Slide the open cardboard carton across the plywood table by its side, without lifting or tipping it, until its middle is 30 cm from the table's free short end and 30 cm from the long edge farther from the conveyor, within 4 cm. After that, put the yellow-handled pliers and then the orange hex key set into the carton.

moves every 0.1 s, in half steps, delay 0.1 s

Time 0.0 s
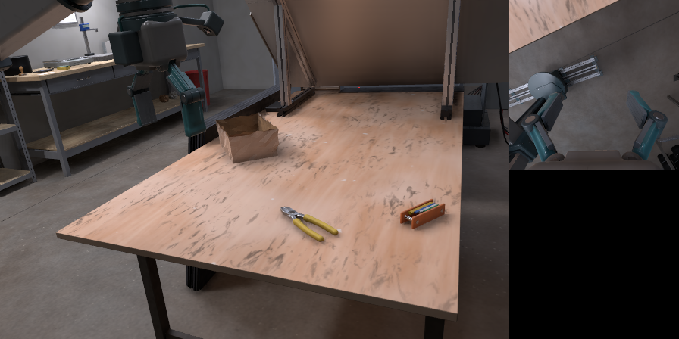C520 R470528379502600503571501430096e446480382

hold
R500502516501496498500
R501504542501492496500
R502506577508482486500
R503510611514472473500
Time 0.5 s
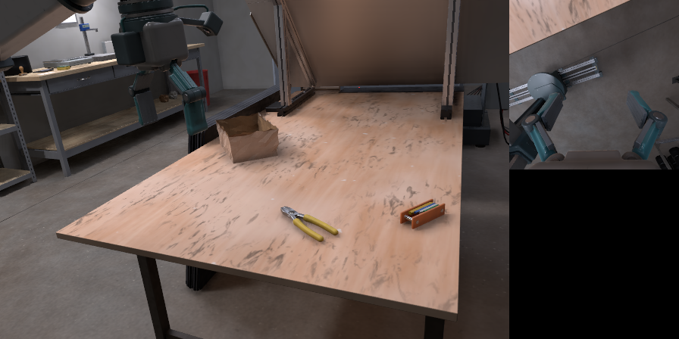C520 R470528385505600505575499433096e444481387

R503512625521466460500
R502512627527466454500
R504512619531468448500
R504510613534470445500
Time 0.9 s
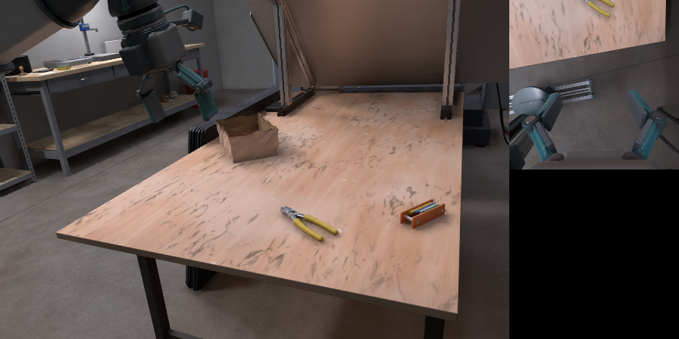C520 R471531409530592524585485450096e432486397

R503510609536474444500
R503508609538478444500
R502508613540482445500
R502510619540486447500
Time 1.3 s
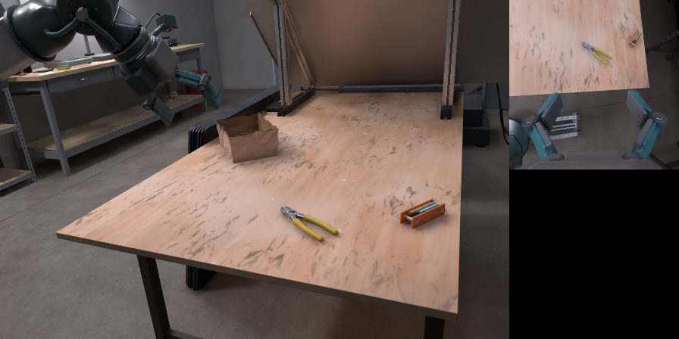C520 R471533428552571547584468456096e419498402

R502512627543490448500
R503514633545494450500
R500516641548498453500
R499518645549504458460
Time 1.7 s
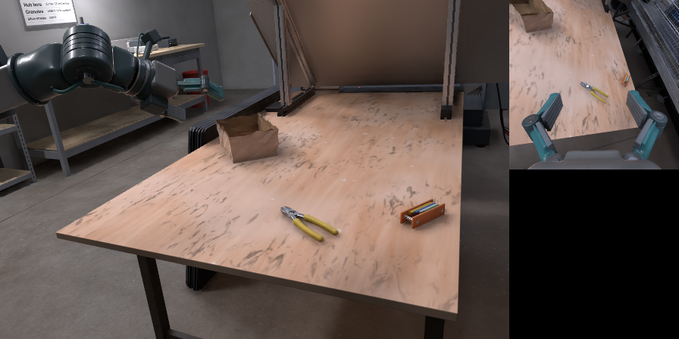C520 R472535451566539564574457449096e410515413

R501522648549510466460
R500524649547516473460
R500526649543520481460
R500526649539524488460
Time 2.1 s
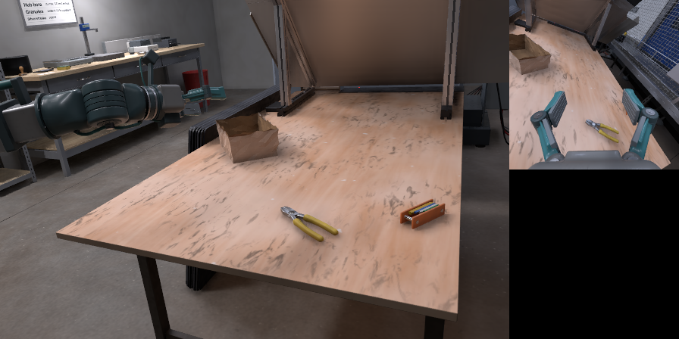C520 R472539477576510564562462432066e405533433

R501528648536526496500
R503530648532530503500
R501530623525526507500
R499524585514518508500
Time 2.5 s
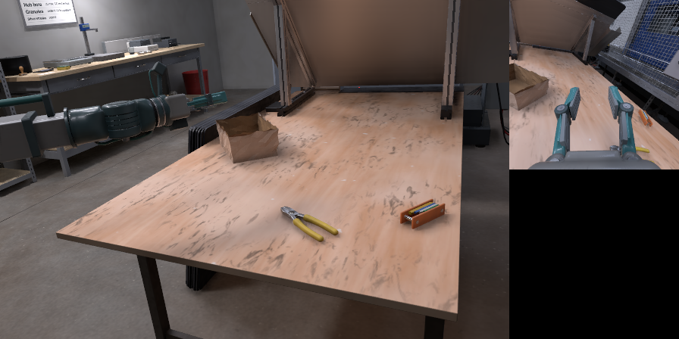C520 R473543501585500552550476417045e401542459

R497516547506510508500
R498510531504506507500
R499506527503506505500
R501504527503506503500
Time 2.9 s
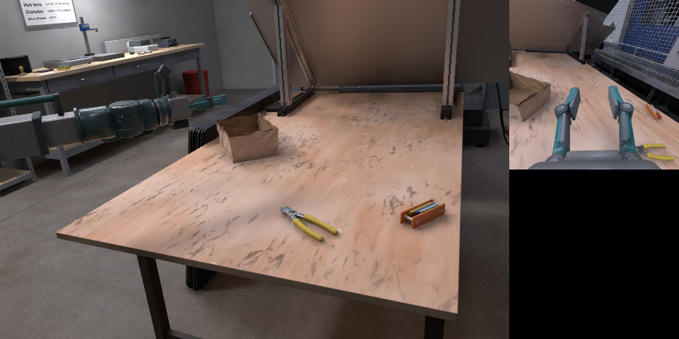C520 R472545506587502548548480415045e400543468

R501506527503506503500
R501508527503506505500
R501508527503506505500
R501508525502506507500
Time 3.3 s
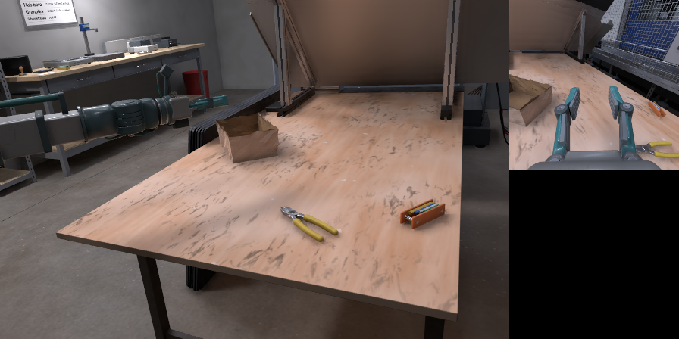C520 R473546511589502545545482412045e400544473

R499508527502506507500
R500510544503510513500
R501520579506518524500
R502532613504526536500
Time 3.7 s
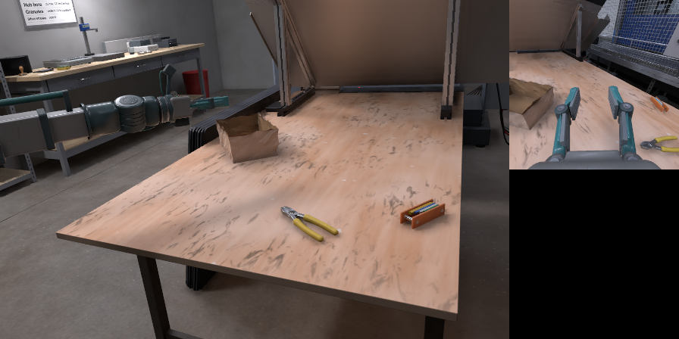C520 R473548518592508540540488409045e399543482

R501542631503530549500
R498546634499528556500
R497548632495522563500
R494546627491514562500
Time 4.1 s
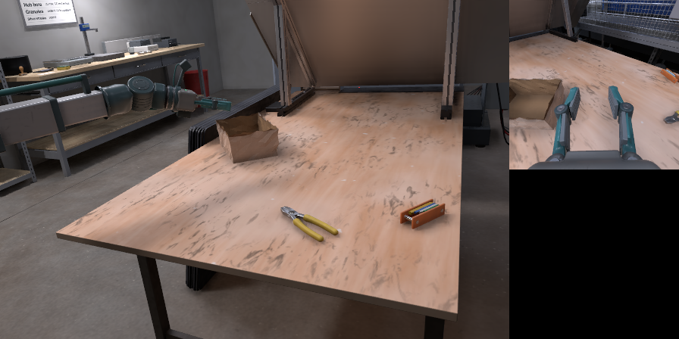C520 R473555540590536524527498404045e403536510

R494548621490508558500
R494546610489502547500
R496544596490498535500
R500538577494496521500
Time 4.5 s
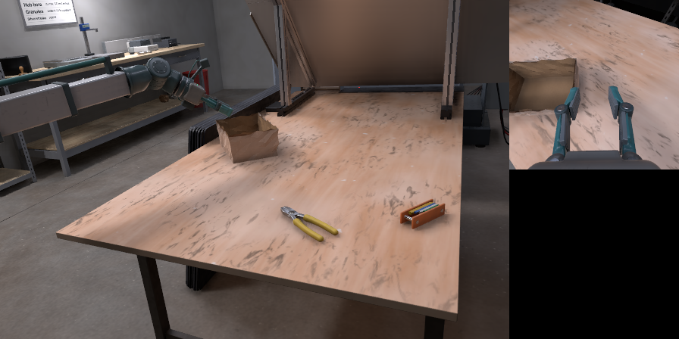C520 R472564562575563518524500403045e411530532

R499530556497498512500
R499522535
R499512518
R500506506
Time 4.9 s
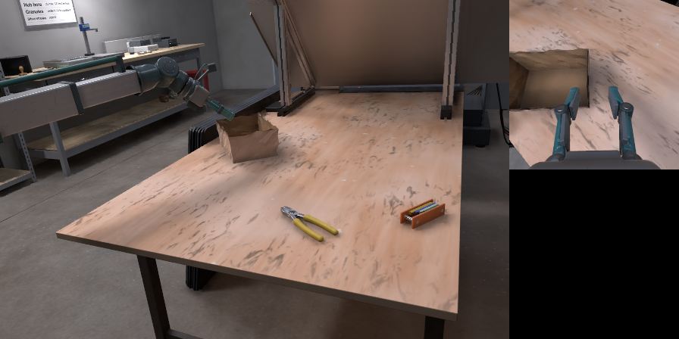C520 R472568568573566518524500403045e413531539

hold
hold
hold
R523500508
R545500519
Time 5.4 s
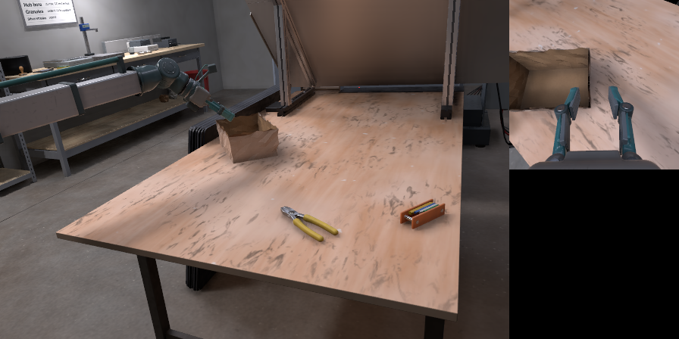C520 R474568568573566518525500403045e414532540

R569504529500498500500
R580510534
R580526533500496500500
R571544530
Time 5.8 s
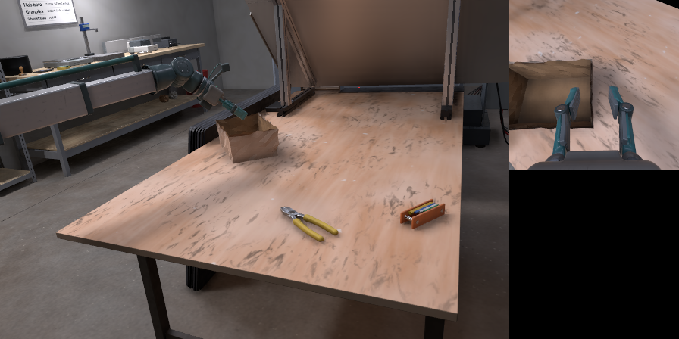C520 R487570574573566519526500403045e426533545

R549562520
R528572512
R512568503
R504556501500500500481
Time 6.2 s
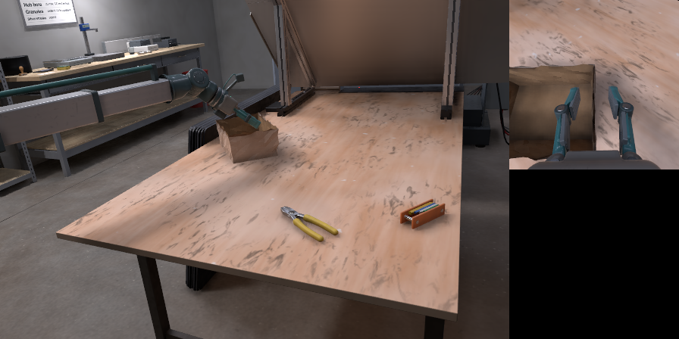C520 R492582576573566520526500404045e432543548

R500540500
R500526500500500500460
R500514500500500500461
hold
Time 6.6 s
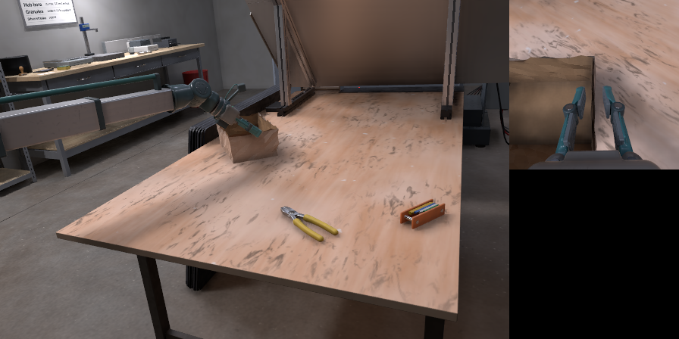C520 R492586576573566520526500404014e433548548

hold
hold
R499500489
R497502474
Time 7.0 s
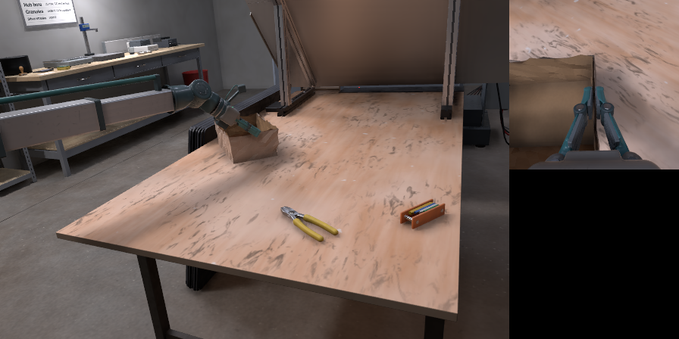C520 R492586576573566520526501403004e433548547

R492502454
R486502438496500499500
R479500419496504499500
R473500403496508499500
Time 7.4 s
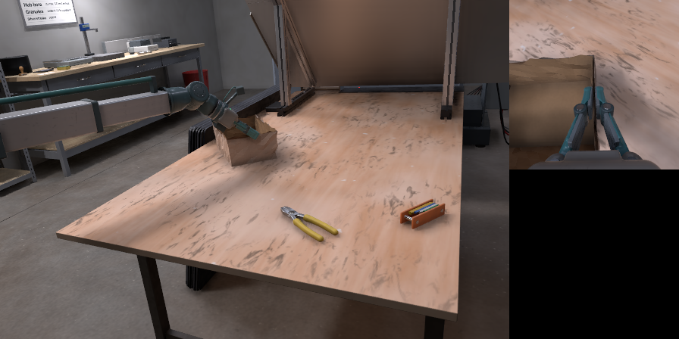C520 R490586566573566520525502403003e430548538

R465500393496514499500
R460502389496518499500
R458502389496520499500
R456502388496522499500
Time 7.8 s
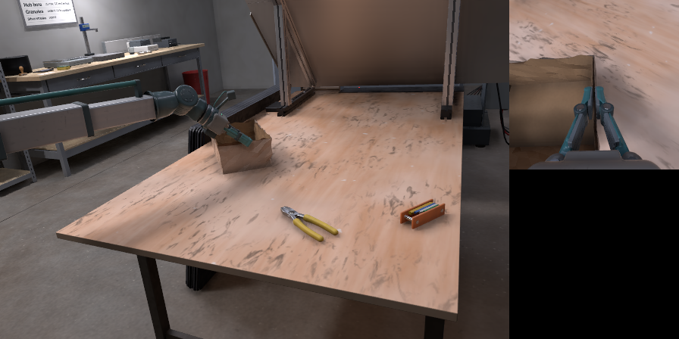C520 R483586545574566512515502401003e422548524

R456500388496522499500
R456500388494522498500
R456500388494522498500
R454500388494522500500
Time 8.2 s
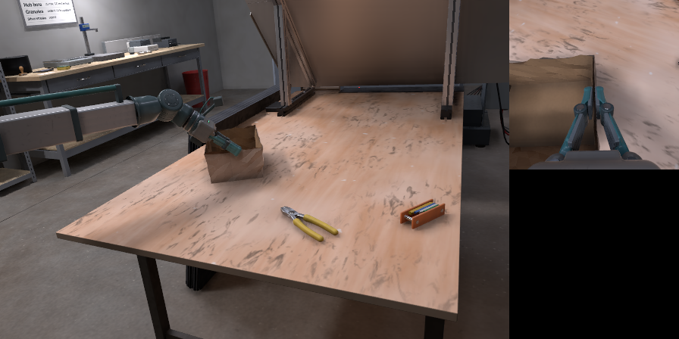C520 R475586526575566502501502400003e413548511

R454502388496524501500
R454502390496524501500
R454502390496524501500
R454500390496522501500
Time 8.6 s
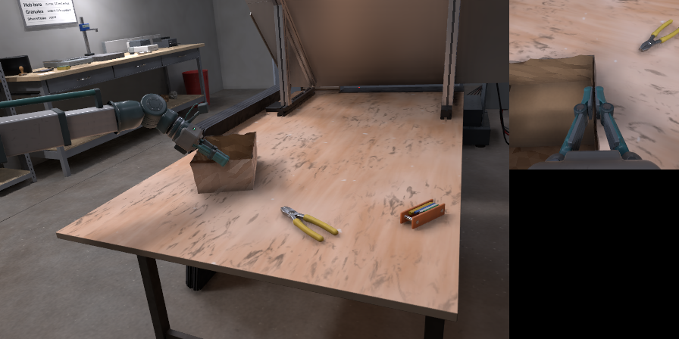C520 R467586507575566492487502401003e405548498

R458500389496520501500
R463500392496516501500
R470502405496510501500
R477502417496506501500
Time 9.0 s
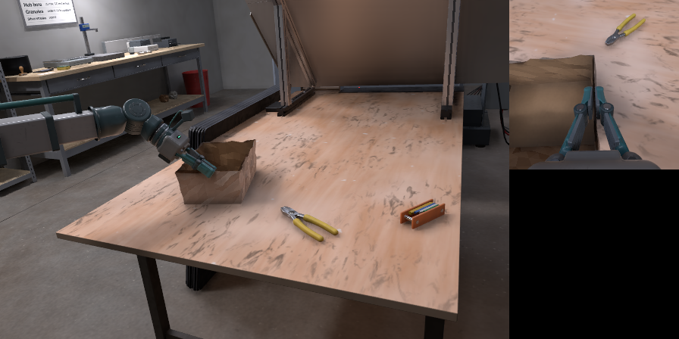C520 R460586489574566486479502402003e398548485

R484502438
R490500454
R495500474
R497500487496500501528
